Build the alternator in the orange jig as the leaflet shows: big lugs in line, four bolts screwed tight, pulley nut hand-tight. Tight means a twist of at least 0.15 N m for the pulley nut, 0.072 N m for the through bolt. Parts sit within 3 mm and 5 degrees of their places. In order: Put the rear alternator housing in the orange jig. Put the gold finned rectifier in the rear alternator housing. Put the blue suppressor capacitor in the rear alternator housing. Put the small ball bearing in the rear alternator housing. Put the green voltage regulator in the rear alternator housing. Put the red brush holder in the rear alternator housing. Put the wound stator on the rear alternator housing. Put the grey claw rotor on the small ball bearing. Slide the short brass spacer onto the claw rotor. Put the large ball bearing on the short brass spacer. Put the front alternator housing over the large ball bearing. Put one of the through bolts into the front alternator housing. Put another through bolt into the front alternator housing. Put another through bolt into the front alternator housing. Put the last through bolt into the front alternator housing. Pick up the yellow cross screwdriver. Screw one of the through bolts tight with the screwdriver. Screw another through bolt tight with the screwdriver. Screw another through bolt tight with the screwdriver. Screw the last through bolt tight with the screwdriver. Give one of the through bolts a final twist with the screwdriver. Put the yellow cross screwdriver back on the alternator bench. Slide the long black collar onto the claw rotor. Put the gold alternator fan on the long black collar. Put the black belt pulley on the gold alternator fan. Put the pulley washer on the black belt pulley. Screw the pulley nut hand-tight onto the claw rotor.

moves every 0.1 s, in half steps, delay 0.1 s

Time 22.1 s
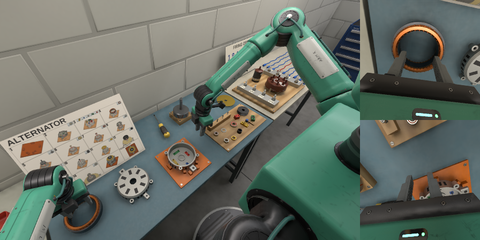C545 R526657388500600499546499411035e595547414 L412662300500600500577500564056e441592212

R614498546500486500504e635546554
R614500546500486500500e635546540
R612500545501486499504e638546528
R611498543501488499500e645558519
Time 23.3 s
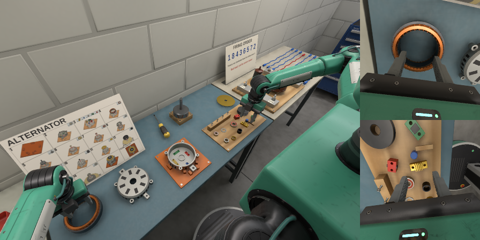C545 R593663415500600499570499429052e682580417 L412662300500600500577500564056e441592212

R504504502500498500503e500510500
Re499502501
hold
hold
hold
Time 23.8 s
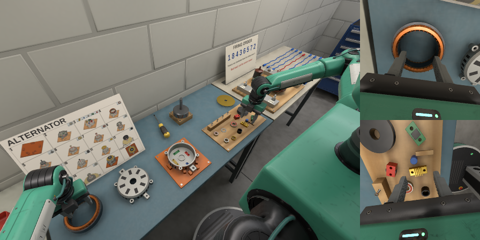C545 R593664415501600499571499429055e683581417 L412662300500600500577500564056e441592212

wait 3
R500500500
hold
hold
R501498499
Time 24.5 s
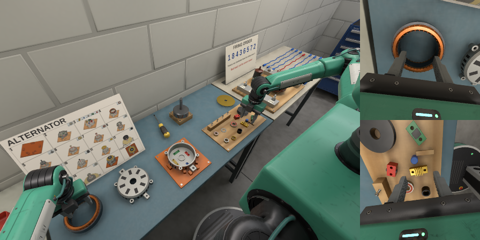C545 R593664416501600499571499429055e682581417 L412662300500600500577500564056e441592212

hold
R503514500
R503538506501500501500
R503546506
R503538503
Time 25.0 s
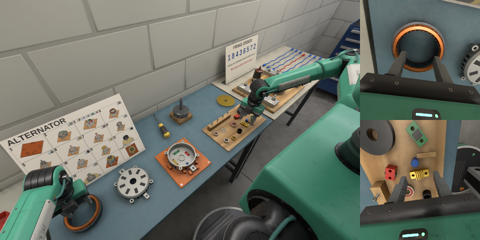C545 R593669416500600500571500429055e682582418 L412662300500600500577500564056e441592212

R503524500
R501510499
hold
R501498499501500501460
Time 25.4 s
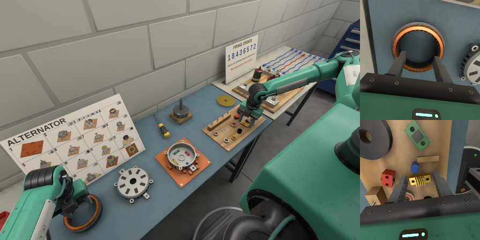C545 R593674417500600500571500429055e680584419 L412662300500600500577500564056e441592212

R501498499501500501460
R501498499500500500460
R501498499500500500490
R503498500500500500490
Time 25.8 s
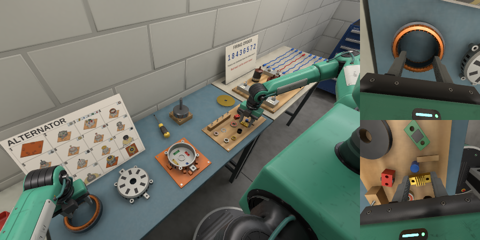C545 R593674417500600500571500429043e680584419 L412662300500600500577500564056e441592212

R503498500500500500490
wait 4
R494470494
R483440486500502500500
R457434469
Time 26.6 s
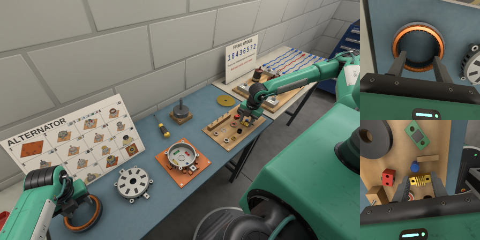C545 R593672416500600500571500429043e681584418 L412662300500600500577500564056e441592212

R430446453500502500500
R412462443
R405476439500502500500
R404488437e371480536
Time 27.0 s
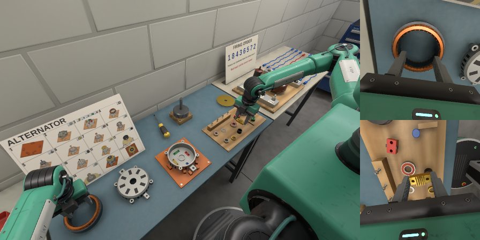C545 R579660408500600500569500428043e667578424 L412662300500600500577500564056e441592212

R405494439499502501500e369482526
R407498437499502501500e370490517
R408500439499502501500e371498507
R405498439e371500499
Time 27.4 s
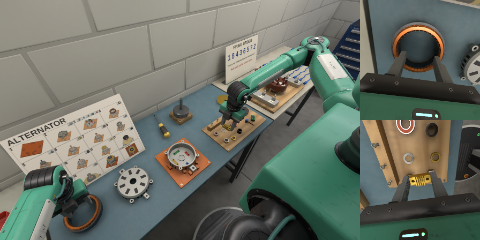C545 R558658394501600500568500427043e639575430 L412662300500600500577500564056e441592212

R405498439501502501500e371500490
R406500440501504501500e379504483
R405498439e383504476
R406498440499502501500e386508468
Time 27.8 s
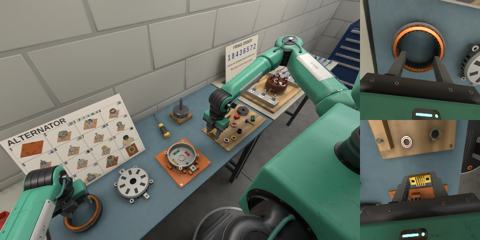C545 R536659381501600501567500426043e611574428 L412662300500600500577500564056e441592212

R405498439
R405500439
R406500440
R408502442500502503500
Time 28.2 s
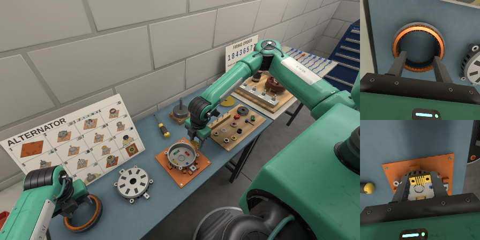C545 R515659368501600500566500425043e588576420 L412662300500600500577500564056e441592212

R413506444
R436510459501502501500
R461512474500502500500
R483510488
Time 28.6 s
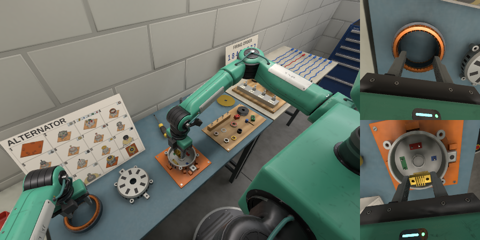C545 R497660356500600501565500424043e570580410 L412662299500600500577500564056e441592212

hold
hold
hold
hold
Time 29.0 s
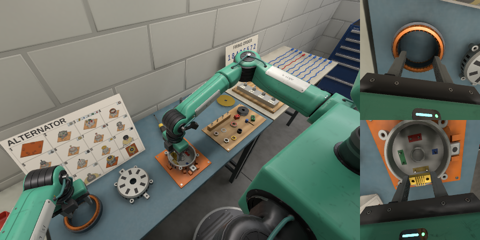C545 R494662355500600500565500424043e567581408 L412662300500600500577500564056e441592212

hold
hold
R504496502
hold
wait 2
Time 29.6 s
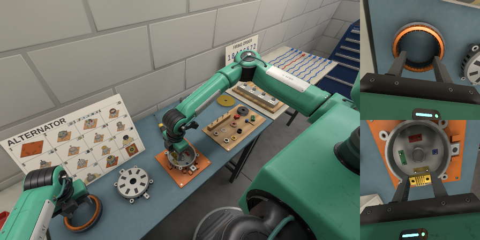C545 R495662355500600500565500424043e568581408 L412662300500600500577500564056e441592212

R504512496
R504526493501502501500e492510494
R504532496e493514496
R503530497e494518497
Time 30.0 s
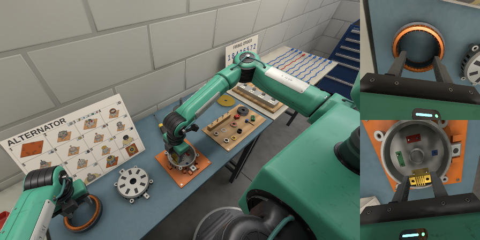C545 R495665354500600501564501423043e567582408 L412662300500600500577500564056e441592212

R503526500e493516496
R503518500
R503510500
R503506500
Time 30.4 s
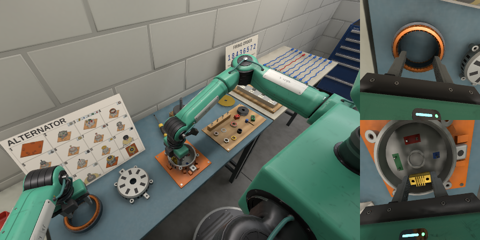C545 R495671354500600501564501423043e566585407 L412662300500600500577500564056e441592212

R503508500
R503510500
R501506499
hold
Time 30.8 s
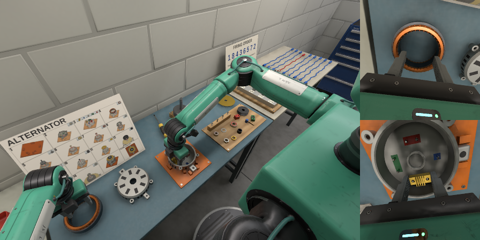C545 R495672354500600501564501423043e566586407 L412662300500600500577500564056e441592212

hold
R503498500
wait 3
R503498500500500500510
R501498499500500500503
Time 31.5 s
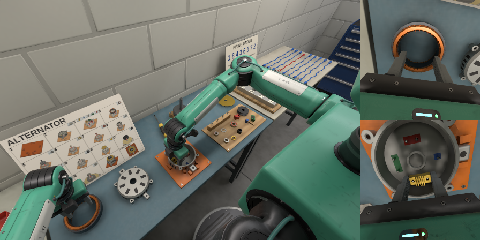C545 R495672354500600501564501423047e566586407 L412662300500600500577500564056e441592212

hold
hold
hold
R504478499
R506452500
